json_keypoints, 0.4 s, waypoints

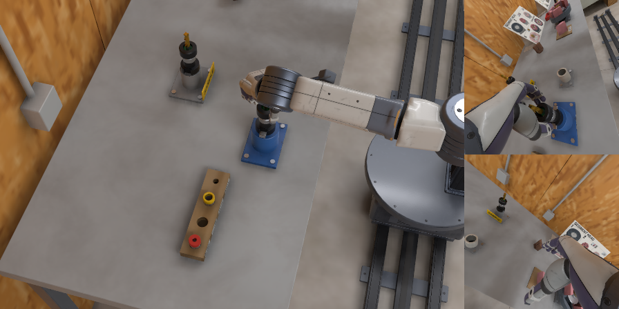R 449 37 298, 0 0 -100, 100 0 0, 96, tips 15 -12 123, 21 106 124, 4 106 125, -13 107 122, -28 104 102. L 510 435 148, -2 0 -100, -52 85 1, 48, tips 15 -15 124, 24 -78 125, 6 -78 126, -10 -40 62, -22 -40 56. Camera 366 1176 1184, 15 -50 -85, -97 -26 -2
{"right": {"points": [449.2, 37.2, 417.9, 391.1, 37.2, 298.0, 507.1, 37.2, 297.9], "thumb": [14.9, -11.9, 123.1], "index": [21.1, 105.6, 124.2], "middle": [3.9, 106.2, 125.3], "ring": [-12.6, 106.7, 121.6], "little": [-28.1, 104.4, 102.2]}, "left": {"points": [511.4, 434.1, 267.8, 491.9, 463.6, 148.2, 527.3, 405.6, 147.4], "thumb": [15.0, -15.0, 124.5], "index": [24.1, -77.7, 125.2], "middle": [6.3, -78.2, 125.8], "ring": [-9.8, -40.5, 61.8], "little": [-21.6, -39.9, 55.7]}}

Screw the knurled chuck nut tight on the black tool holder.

{"right": {"points": [449.7, 36.7, 417.7, 391.6, 36.7, 297.8, 507.6, 36.7, 297.7]}, "left": {"points": [512.4, 433.1, 267.8, 479.5, 442.0, 147.9, 544.5, 424.3, 147.7], "thumb": [15.3, -14.9, 124.5], "index": [24.1, -78.1, 125.3], "middle": [6.4, -78.2, 125.8], "ring": [-9.8, -40.3, 65.4], "little": [-21.5, -40.1, 57.1]}}
